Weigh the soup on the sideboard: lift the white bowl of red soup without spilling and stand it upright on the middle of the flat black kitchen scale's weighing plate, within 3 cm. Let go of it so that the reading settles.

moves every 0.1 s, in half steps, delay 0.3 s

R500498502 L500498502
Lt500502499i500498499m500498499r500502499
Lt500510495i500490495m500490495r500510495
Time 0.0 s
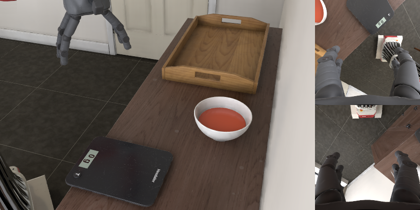C537 R380585332499600500590500544126t518426647i518574647m482574647r482426647e305559337 L460589422500600500411500455126t518574647i518426647m482426647r482574647e462565497

Lt500519488i500480489m500480489r500520489
Lt500522484i500476485m500476485r500524485
Lt500517486i500481487m500481487r500519487
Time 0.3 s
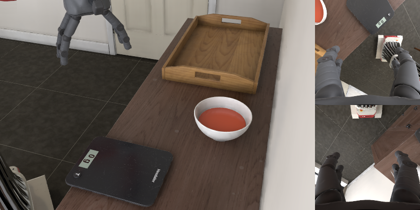C537 R380586332499600500590500544126t518426647i518574647m482574647r482426647e305559337 L460589422500600500411500455126t518575646i518425646m482425646r482575646e462565497

hold
Li500496496m500496496r500504496
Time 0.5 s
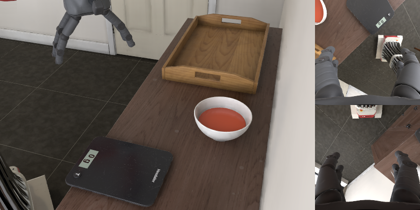C537 R380586332499600500590500544126t518426647i518574647m482574647r482426647e305559337 L460589422500600500411500455126t518589638i518412640m482412640r482588640e462565497

hold
hold
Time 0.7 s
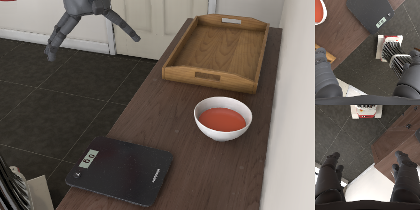C537 R380586332499600500590500544126t518426647i518574647m482574647r482426647e305559337 L460589422500600500411500455126t518600629i518400631m482400631r482600631e462565497

L502496500
L508498502
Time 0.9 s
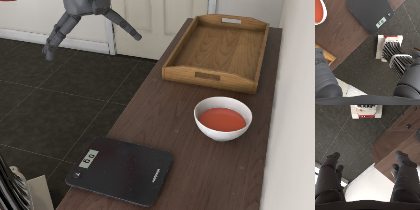C537 R380586332499600500590500544126t518426647i518574647m482574647r482426647e305559337 L460589422500600500411500455126t518601627i518398629m482398629r482602629e462565497

L526504504498500500500
L550512507497498497500
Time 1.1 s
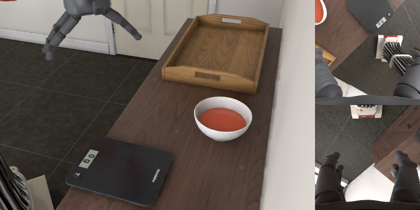C537 R380586332499600500590500544126t518426647i518574647m482574647r482426647e305559337 L460589422500600500411500455126t518601627i518398629m482398629r482602629e462565497

L574518507495498497500
L592522502493498496500
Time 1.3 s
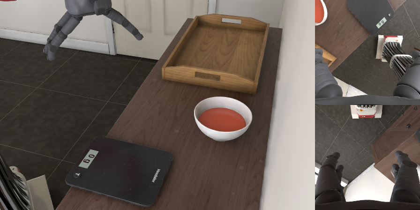C537 R380586332499600500590500544126t518426647i518574647m482574647r482426647e305559337 L462589422500600500411500455126t518601627i518398629m482398629r482602629e462565497

L604528503493496496500
L606532503493496494500
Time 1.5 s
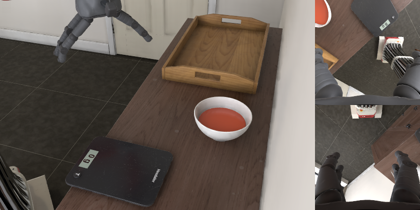C537 R380585332499600500590500544126t518426647i518574647m482574647r482426647e305559337 L468591423501600498411500454126t518601627i518398629m482398629r482602629e461563499

L606534503493498494500
L604534503493498494500
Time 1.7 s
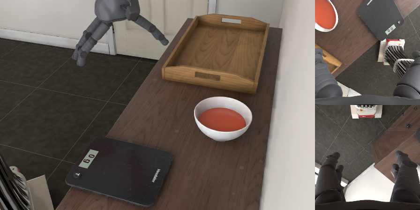C537 R380585332499600500590500544126t518426647i518574647m482574647r482426647e305559337 L479594423502600496411499454126t518601627i518398629m482398629r482602629e461562501

L598536502493496494500
L596540503493496494500
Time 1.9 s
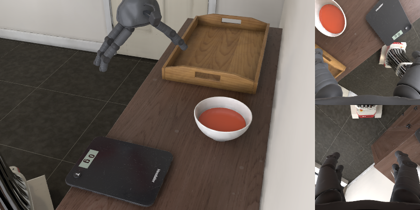C537 R380586332499600500590500544126t518426647i518574647m482574647r482426647e305559337 L491598423503600494412500452126t518601627i518398629m482398629r482602629e461563501

L592544502493498494500
L590544500493498494500
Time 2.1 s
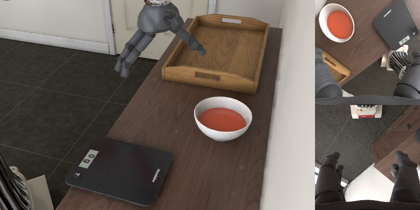C537 R380586332499600500590500544126t518426647i518574647m482574647r482426647e305559337 L502602423504600491412499452126t518601627i518398629m482398629r482602629e461565499

L589550497493496494500
L588560493491496494500
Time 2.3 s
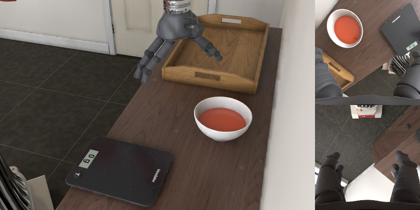C537 R380586332499600500590500544126t518426647i518574647m482574647r482426647e305559337 L512607424505599489413499451126t518601627i518398629m482398629r482602629e462568496

L572562492493496494500
L551560491495498495500
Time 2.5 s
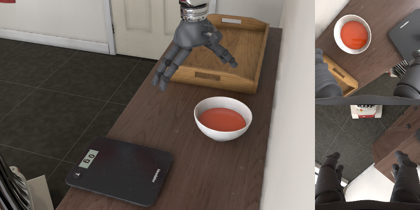C537 R380585332500600500590500544126t518426647i518574647m482574647r482426647e305559337 L522612424507599486413499450126t518601627i518398629m482398629r482602629e463571491

L528544492497498495500
L509524496497498495500
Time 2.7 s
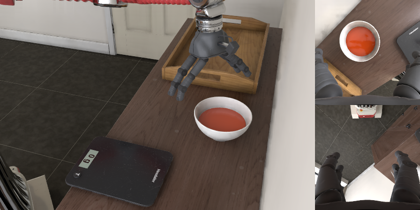C537 R380586332499600500590500544126t518426647i518574647m482574647r482426647e305559337 L531620423508598484414498449126t518601627i518398629m482398629r482602629e464575485

L500508498
hold
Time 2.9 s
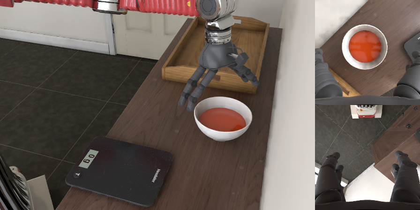C537 R380586332499600500590500544126t518426647i518574647m482574647r482426647e305559337 L536626422509598482414499448126t518601627i518398629m482398629r482602629e464578480

hold
hold
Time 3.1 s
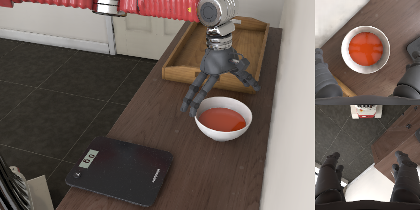C537 R380586332499600500590500544126t518426647i518574647m482574647r482426647e305559337 L536629422510598482415499448126t518601627i518398629m482398629r482602629e464579479

L500496502
hold
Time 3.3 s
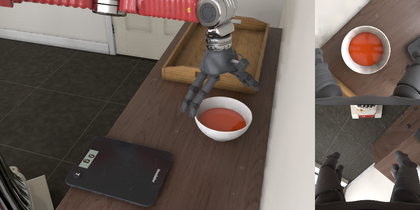C537 R380585332499600500590500544126t518426647i518574647m482574647r482426647e305559337 L536629421511598482415500447126t518601627i518398629m482398629r482602629e464579480

hold
L500492502
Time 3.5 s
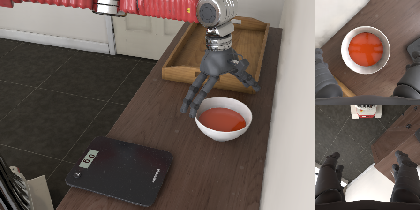C537 R380586332499600500590500544126t518426647i518574647m482574647r482426647e305559337 L537629421511598482415500447126t518601627i518398629m482398629r482602629e464579480

L499492504
hold
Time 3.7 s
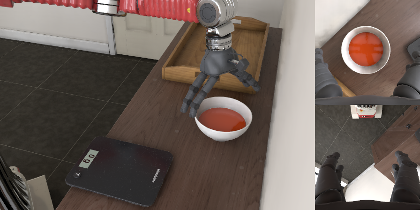C537 R380586332499600500590500544126t518426647i518574647m482574647r482426647e305559337 L537629421511598482415500447126t518601627i518398629m482398629r482602629e464579480

L498496502
hold
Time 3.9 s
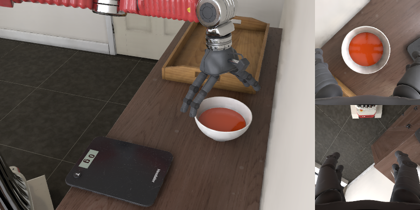C537 R380586332499600500590500544126t518426647i518574647m482574647r482426647e305559337 L537628421511598482415500447126t518601627i518398629m482398629r482602629e464579480

hold
L502504502
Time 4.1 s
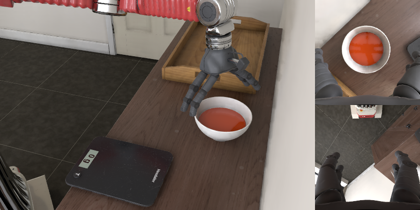C537 R380586332499600500590500544126t518426647i518574647m482574647r482426647e305559337 L537628422511598481415500447126t518601627i518398629m482398629r482602629e464579480

L503512503
L503524505
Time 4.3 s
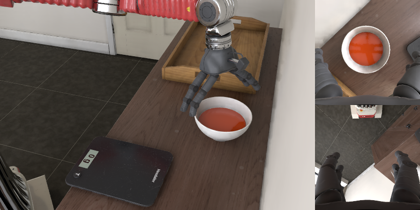C537 R380586332499600500590500544126t518426647i518574647m482574647r482426647e305559337 L536628422511598481415500447126t518601627i518398629m482398629r482602629e464579480

L503532505502500500500t500498501i500502501m500502501r500498501
L503534503t500495504i500506504m500506504r500494504
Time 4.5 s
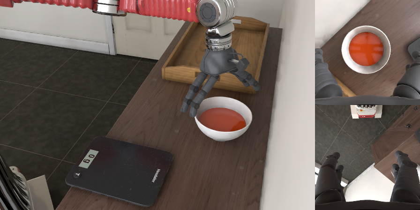C537 R380585332499600500590500544126t518426647i518574647m482574647r482426647e305559337 L537629422511598481415500447126t518601627i518398629m482398629r482602629e464579480

L505532497t500495504
L505526495t500498501
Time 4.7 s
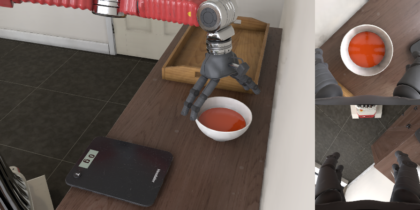C537 R380586332499600500590500544126t518426647i518574647m482574647r482426647e305559337 L537632422511598482415500448126t518601627i518398629m482398629r482602629e464580480

L503516497t500492505i500514508m500514508r500486508
Lt500499501i500501500m500501500r500499500
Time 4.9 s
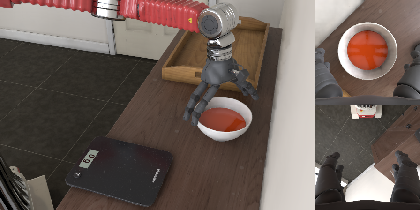C537 R380586332499600500590500544126t518426647i518574647m482574647r482426647e305559337 L538637422510598482415500448126t518598630i518402631m482402631r482598631e463581479

hold
hold
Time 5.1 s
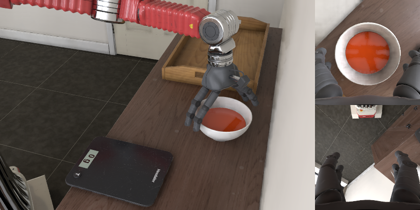C537 R380586332499600500590500544126t518426647i518574647m482574647r482426647e305559337 L538640421510598482415500447126t518596631i518404633m482404633r482596633e463582477

Lt500499501i500502501m500502501r500498501
Lt500495505i500507505m500507505r500493505
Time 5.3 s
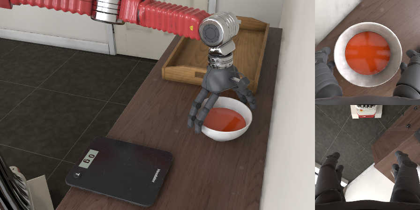C537 R380586332499600500590500544126t518426647i518574647m482574647r482426647e305559337 L538640421510598482415500447126t518594633i518408635m482408635r482592635e463583476

Lt500492507i500510507m500510507r500490507
Lt500490508i500511508m500511508r500489508
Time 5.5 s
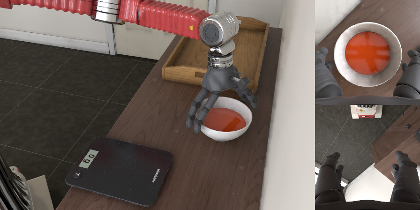C537 R380586332499600500590500544126t518426647i518574647m482574647r482426647e305559337 L538640421511598482415500448126t518595632i518406633m482406633r482594633e463583477

Lt500489507i500511507m500511507r500489507
Lt500489507i500511507m500511507r500489507
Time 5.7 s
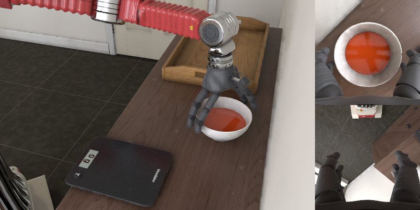C537 R380586332499600500590500544126t518426647i518574647m482574647r482426647e305559337 L538640421511598482415500448126t518592635i518410636m482410636r482590636e463583477

Lt500489505i500512504m500501500r500500499
Lt500498500i500507503m500509503r500491504
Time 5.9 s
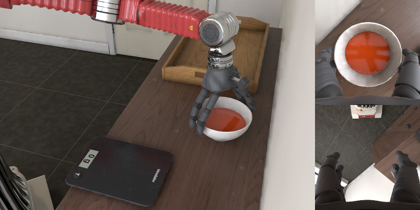C537 R380586332499600500590500544126t518426647i518574647m482574647r482426647e305559337 L538640421511598482415500448126t518585640i518416641m482416641r482584641e463583477

Lt500488503i500522507m500525508r500475508
Lt500477506i500538508m500540509r500459510
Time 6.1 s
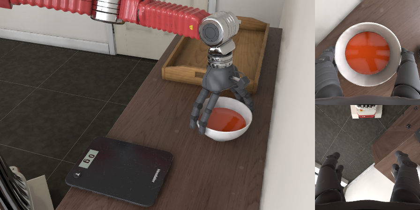C537 R380585332499600500590500544126t518426647i518574647m482574647r482426647e305559337 L538640421511598482415500448126t518581643i518420644m482418643r482583642e463583477

Lt500474507i500543508m500542508r500455509
hold
